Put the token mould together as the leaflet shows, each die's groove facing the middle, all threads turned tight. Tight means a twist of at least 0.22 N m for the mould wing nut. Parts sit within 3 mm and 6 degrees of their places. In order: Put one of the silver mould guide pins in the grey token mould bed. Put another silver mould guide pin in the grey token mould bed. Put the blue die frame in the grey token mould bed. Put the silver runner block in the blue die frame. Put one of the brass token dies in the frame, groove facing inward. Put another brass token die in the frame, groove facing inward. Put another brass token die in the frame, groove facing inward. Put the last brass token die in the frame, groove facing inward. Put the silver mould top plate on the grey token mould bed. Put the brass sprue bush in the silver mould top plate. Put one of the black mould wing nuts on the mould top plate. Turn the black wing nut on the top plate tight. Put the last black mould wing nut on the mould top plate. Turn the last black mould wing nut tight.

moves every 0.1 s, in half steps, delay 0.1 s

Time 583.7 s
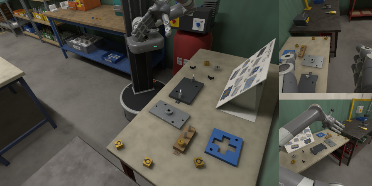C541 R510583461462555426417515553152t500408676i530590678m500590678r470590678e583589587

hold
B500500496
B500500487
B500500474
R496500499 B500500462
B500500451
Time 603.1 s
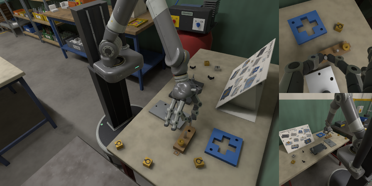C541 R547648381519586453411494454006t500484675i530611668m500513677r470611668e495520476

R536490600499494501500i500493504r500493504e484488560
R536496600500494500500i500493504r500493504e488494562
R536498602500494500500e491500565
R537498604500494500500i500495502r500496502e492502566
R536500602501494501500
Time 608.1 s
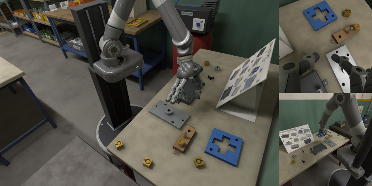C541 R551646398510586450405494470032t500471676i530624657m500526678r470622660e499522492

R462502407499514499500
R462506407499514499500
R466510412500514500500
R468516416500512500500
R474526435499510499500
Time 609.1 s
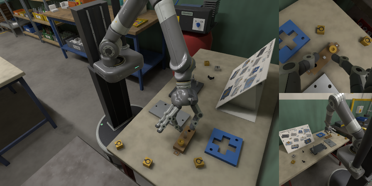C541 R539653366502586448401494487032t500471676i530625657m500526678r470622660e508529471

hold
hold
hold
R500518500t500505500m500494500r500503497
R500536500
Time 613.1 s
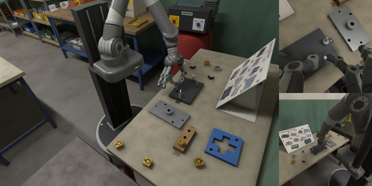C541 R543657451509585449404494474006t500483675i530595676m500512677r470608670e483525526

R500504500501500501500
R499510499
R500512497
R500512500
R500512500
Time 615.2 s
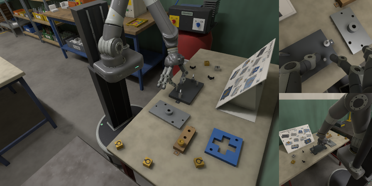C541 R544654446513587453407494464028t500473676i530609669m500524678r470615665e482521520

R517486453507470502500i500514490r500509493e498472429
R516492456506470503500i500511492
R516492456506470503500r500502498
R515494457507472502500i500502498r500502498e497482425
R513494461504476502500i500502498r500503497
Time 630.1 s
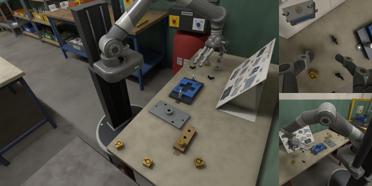C541 R614655497501598480402497478054t500457676i530625657m500534678r470624657e523555521

R550532538494556500500t500504500m500503500
R540528529496544498500
R522516515499524499500
Ri500502498
R500498497
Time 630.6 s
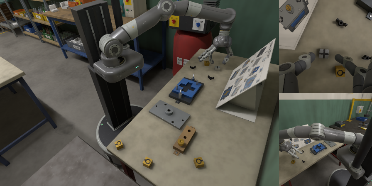C541 R624661506492597477402496519053t500460676i530623658m500536678r470624657e532574521

hold
R501504499500500500500t500504500i500502498m500496500
R500518497500502500500t500505500
R500534497500504500500t500505500i500502498m500496500
R500538497500504500500t500505500m500496500
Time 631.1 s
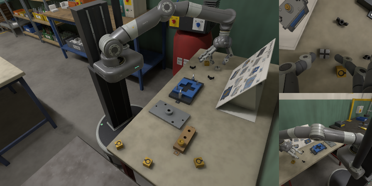C541 R624664505492597477402496520046t500464676i530622659m500533678r470624657e533576521

R501532499t500505500m500496501
R500524500t500505500m500496501
R500520500t500505500m500495500
R500512500t500505500m500494500
Rt500505500m500494500
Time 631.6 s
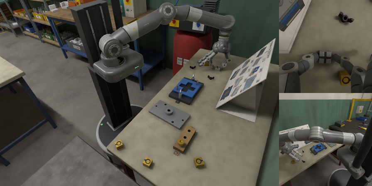C541 R624672505491597477402496521034t500471676i530622660m500528678r470624657e534579521

Rt500505500m500495500
Rt500503499m500495498
Rt500510496i500499500m500484494r500497502
R499494499t500517494i500496503m500474489r500493506
R499470499t500519493i500493506m500471488r500493506
R497440497t500519493i500494504m500471488r500492506
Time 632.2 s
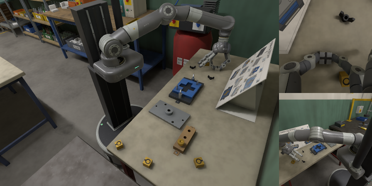C541 R624671505491597477402496521026t500474676i530616665m500523678r470620661e534578521

R492412494500496500500i500495503r500492506
R482402486500492500500i500496503r500492506
R462420470500482500500i500492505r500492505
R443444457500474500500i500493504r500492505
R431462447500466500500i500497502
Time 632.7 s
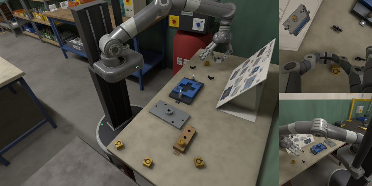C541 R618650500495597477401497510026t500474676i530606671m500523678r470608670e524557522

R422474441499462501500i500497502r500494503
R416482433499460501500
R413488433499458501500i500499500r500495502
R410494433499458501500r500495502
R412498432499458501500i500500499r500495502
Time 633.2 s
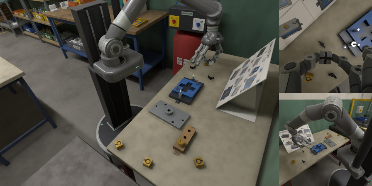C541 R596645483504597476404497472026t500474676i530602673m500523678r470599674e504532515

R414500432499458501500i500497502r500496502
R416504433500458503500i500495503
R418510436500460503500
R420516438499462501500i500499500
R425524441500466500500
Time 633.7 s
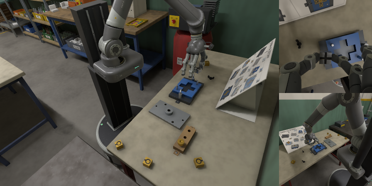C541 R573647464513597479423497436026t500474676i530599675m500523678r470595676e488518499

R433536447500468500500i500499500
R451548461499476501500
R471558477499488501500i500497501
R488546489500496500500
R496520496i500497501
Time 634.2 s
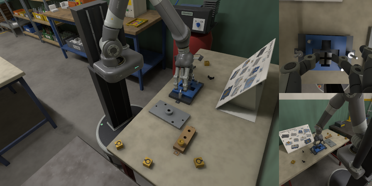C541 R559660454518597483439497421026t500474676i530596676m500523678r470595676e489517492

R497500500500500500500
R499498501
hold
hold
R500504500
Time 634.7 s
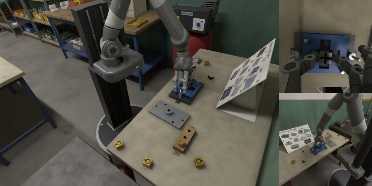C541 R559660453518597483439497421026t500474676i530594676m500523678r470594676e489517492

R503508500
R503512500
R501512499
R500512500
R500512500
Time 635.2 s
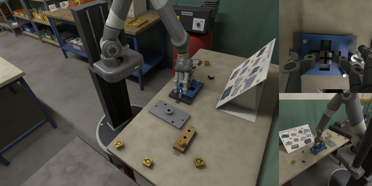C541 R559663453517597483439497421026t500474676i530594676m500523678r470594676e493519492

R500514500
R500514500
R499508501
hold
hold
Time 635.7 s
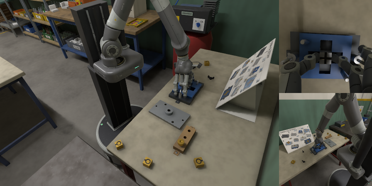C541 R559667453517597483439497421026t500474676i530594676m500523678r470594676e495520492

hold
R500502500500500503500t500514495m500478492
R500504500t500505499m500492498
R500502500500500500500t500499500m500501500
R499498499t500498500m500502500
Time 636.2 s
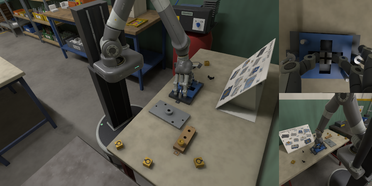C541 R560667454517597483439496421029t500473676i530594676m500525678r470594676e495520492

R499480499t500497500m500503500
R499458496500498500500t500496500m500503500
R495438486500494500500t500493500i500514493m500506500r500515492
R485430468501492501500i500520489r500517491
R463442444501482501500t500496500i500522486r500517490
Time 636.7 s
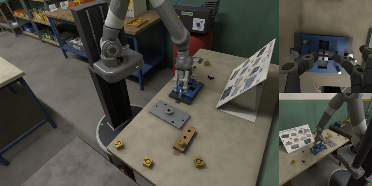C541 R558655450517597484442496418041t500467676i530606671m500531678r470606671e485515489

R442462426501472501500i500516489r500516489
R426478418500470503500i500511491r500513490
R424486418500468503500i500506495r500509492
R425492422501468501500i500502498r500504496
R425496422501468501500r500505496
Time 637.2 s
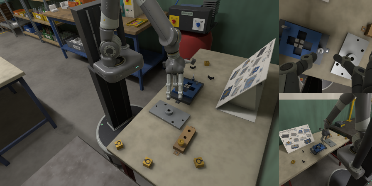C541 R539648429520597490468497405044t500465676i530620661m500532678r470620661e469510477

R426498424499468501500i500505496r500505496
R426498424499468501500r500504496
R423500424500468503500i500503497r500501499
R421502421500468503500r500502498
R422502422499466501500
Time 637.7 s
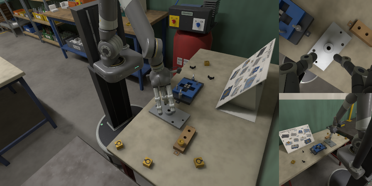C541 R518648408522598497498497400044t500465676i530624657m500532678r470623659e466510469

R422502425499466501500r500503497
R423504427499468501500
R423506429499470501500
R424510431500470503500
R424510434500470503500
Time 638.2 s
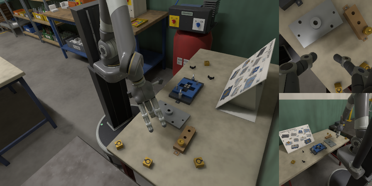C541 R496649388521598503528497404044t500465676i530625657m500532678r470622659e469514456

R426514435499470501500e511522444
R425514438499470501500e507524442
R427518442499472501500e500526441
R426520445499474501500e495526440
R429524451499474501500e492528440
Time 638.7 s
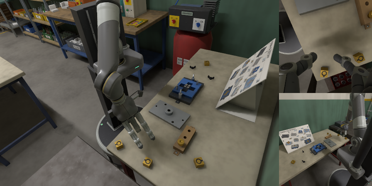C541 R476654371519598508554497416044t500465676i530625657m500532678r470622659e470521439

R432526454500476500500
R437528460500478500500
R444526467499482501500
R464516481497488500500
hold
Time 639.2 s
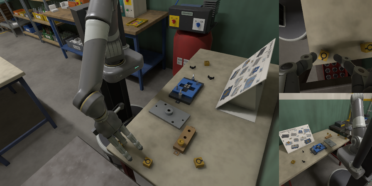C541 R460660361518598512569496428044t500465676i530625657m500532678r470622659e466528426

R500500500
hold
hold
hold
hold
R503498500
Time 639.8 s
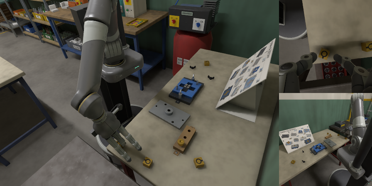C541 R460660361517598511569496428044t500465676i530625657m500532678r470622659e466528426

hold
hold
hold
R499480501498518504500t500496500m500505500
R500458503494538508500
R501456504494558508500
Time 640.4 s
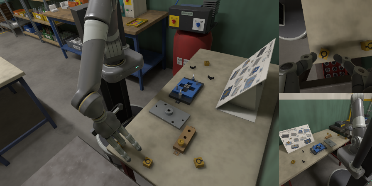C541 R460657361516598508562496421048t500464676i530625657m500534678r470622659e467525431

R500468503498572507500t500498500
R499478499500580503500
R500484500500580503500e525492528
R500490503500580500500e530496524
R501494501500580500500
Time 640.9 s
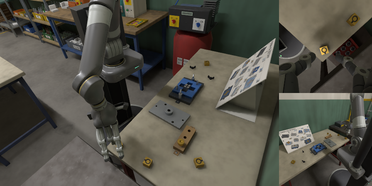C541 R460650362513599496495496400053t500461676i530625657m500537678r470622659e473521441

R499498501501580499500
R499500501499580499500
R500502503499580499500
R501502501497580497500
R501504501497582497500e553516517
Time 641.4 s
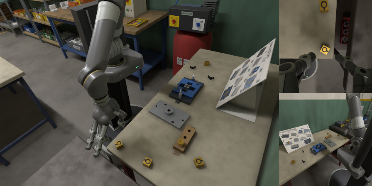C541 R460649362508599487426497432053t500461676i530625657m500537678r470622659e482522446

R501506501496582498500
R501510501496580498500
R500512500494580500500
R500516500494580500500
R501522501493578501500
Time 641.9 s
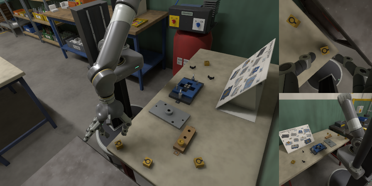C541 R459652362496598481400497505053t500461676i530625657m500537678r470622659e501531449

R501528501493578504500
R503530500491576505500
R501530499491564505500
R500528500493550507500
R500516500496528504500
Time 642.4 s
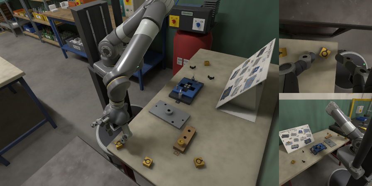C541 R459659362479596481426497567053t500461676i530625657m500537678r470622659e523553450

hold
hold
hold
R500490500503478497500
R499480501504456496500
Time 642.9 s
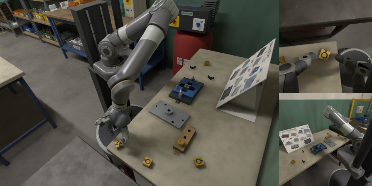C541 R460660362477596482430497571053t500461676i530625657m500537678r470622659e523552450

R496474501507438496500
R497472500510424496500
R499474499507420496500
R497476500506418497500
R500480500506418500500e414446491
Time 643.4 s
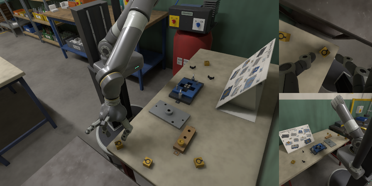C541 R459654362494598479401497513053t500461676i530625657m500537678r470622659e498529449

R501484499504418502500e421458490
R499490499503418500500e424466488
R497490500501418499500e430476485
R499492499500418500500
R499496499500418500500
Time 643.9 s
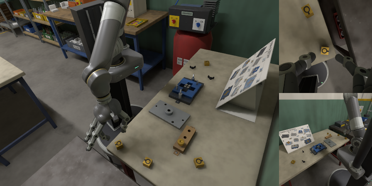C541 R459650362509598483422497437053t500461676i530625657m500537678r470622659e479521446

R499498499500418500500
R499498499500418500500
R501500499500418500500
R501504499500418497500
R500508497500418497500
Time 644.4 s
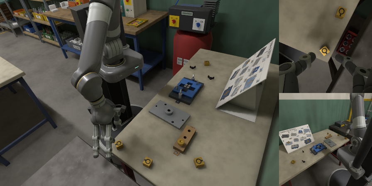C541 R460650362518598494491496401053t500461676i530625657m500537678r470622659e469521439

R500510497501418499500
R501518499501420499500
R501528499500424497500e498522462
R500540497499442499500e503526462
R501548499500462500500e502524466
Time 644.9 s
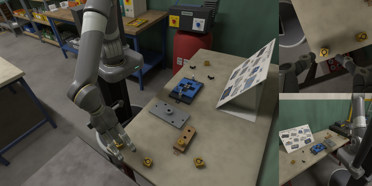C541 R460655361519598510561496421053t500461676i530625657m500537678r470622659e466526429

R500532500500482500500
hold
hold
hold
R501520501501502501500t500504500m500495500r500502498
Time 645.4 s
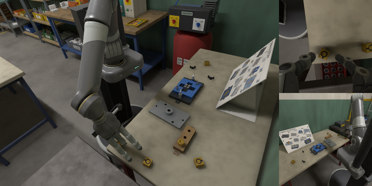C541 R460661361518598512571496429053t500461676i530625657m500537678r470622659e466528426

R501538501t500505500m500494500
R503540500t500505500
R500530500t500505500m500494500r500503497
R499524501t500505500m500494500
R500520500t500505500m500494500
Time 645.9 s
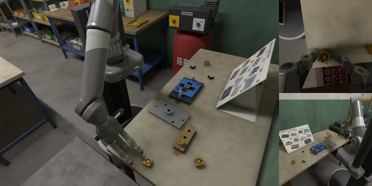C541 R460669362517598513570497429040t500467676i530625657m500530678r470621660e467533421

Rt500505500m500494500
Rt500501500m500494500
R500500500t500504499i500499501m500494498
Rt500511497i500494505m500484494r500501499
Rt500518494i500493506m500475489r500497503
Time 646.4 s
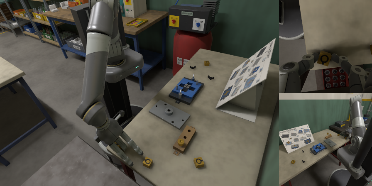C541 R460671361517598512570497429030t500470676i530624657m500524678r470621661e467533420

R500494500t500519493i500492506m500473488r500493505
R507472499500502500500t500520493i500492506m500472488r500492506
R517446498500504500500i500492506r500492506
R540428499500508500500i500492505r500492505
R561424505500512500500i500492505r500494504
